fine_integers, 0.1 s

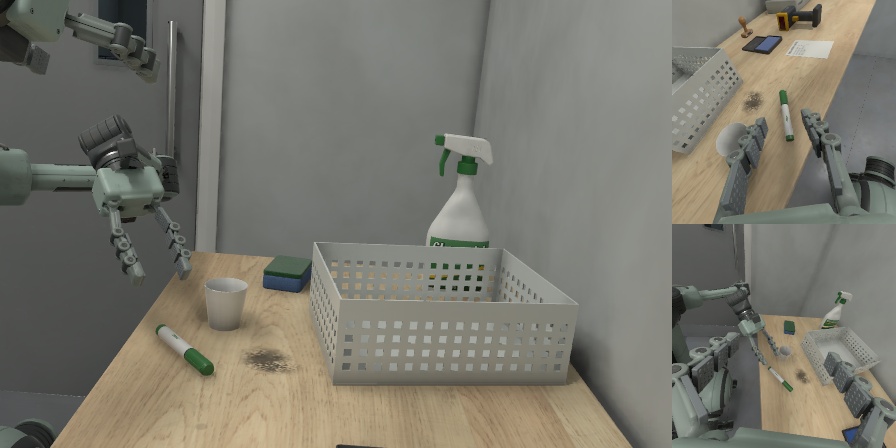R 443 -196 351, 26 87 -42, 96 -28 2, 116. L 472 -40 94, 49 -65 -58, -80 -61 0, 52. Camera 684 -923 393, 2 97 -24, 100 0 8
44326,-19588,35124,-17608,-13407,-11483,11600,47206,-4020,9377,22171,-10975,11486,5232

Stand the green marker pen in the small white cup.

44332,-19577,35118,-17607,-13407,-11480,11600,47654,-4476,8488,22174,-10974,11488,5231
